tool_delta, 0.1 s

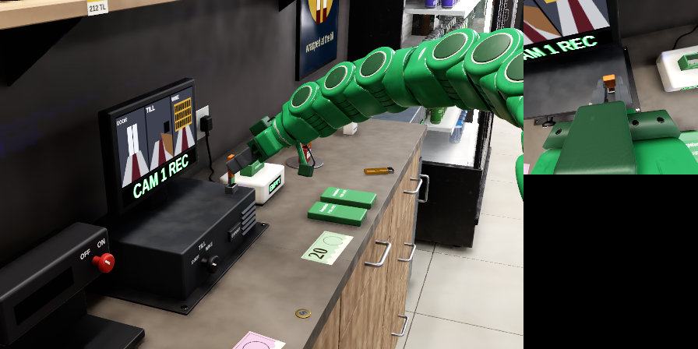R -53 422 1173, -73 61 30, 38 -1 92, 18. Camera 1487, 0 36 93, 100 0 0

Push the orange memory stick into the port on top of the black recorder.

R497500503500500500482
